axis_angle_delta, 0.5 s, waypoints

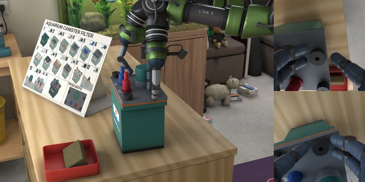R 670 -106 210, -12 5 -99, -99 -1 12, 34, tips 0 -26 146, 12 25 147, -12 25 147. L 635 68 207, 4 -12 -99, 4 99 -12, 35, tips 0 26 145, 12 -25 146, -12 -26 147. Base. Camera 736 1124 672, -5 -91 -40, -100 6 -2

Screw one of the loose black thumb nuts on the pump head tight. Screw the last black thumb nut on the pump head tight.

right position: 0.0 0.0 0.0; rotation: 0.03 0.03 -1.00 2.8; gripper: 2.2; thumb: 0.0 0.7 0.0; index: 0.0 -0.7 0.0; middle: 0.0 -0.8 0.0
left position: 0.1 -0.1 0.2; rotation: -0.02 -0.12 -0.99 2.9; gripper: 0.5; thumb: 0.0 -1.4 -0.3; index: 0.0 1.2 -0.2; middle: 0.0 1.3 -0.2
base: 0.0 0.0 0.0
